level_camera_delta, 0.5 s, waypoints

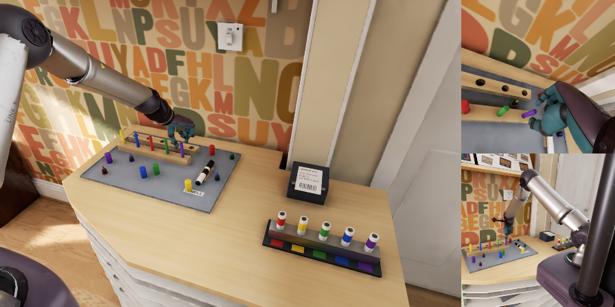R -174 542 804, 0 100 0, 67 0 74, 16, tips 15 25 124, 15 68 126, 6 43 74, -10 40 66, -21 39 60. Base. Camera 643, 0 59 80, 100 0 0

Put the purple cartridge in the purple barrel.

R500504499500500500495t500505500i500494500m500500500r500500500l500500500 B500500500
